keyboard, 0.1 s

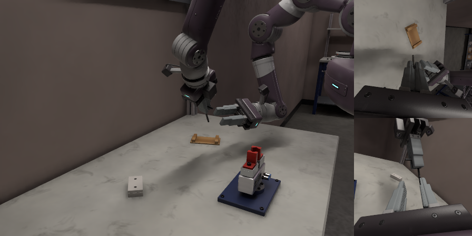R 137 242 819, -89 -4 -46, -37 -51 77, 32. L 81 204 788, 23 75 61, 61 -61 51, 4. Base. Camera 378, 0 29 96, 100 0 0

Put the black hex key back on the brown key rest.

R> x32 L> x4
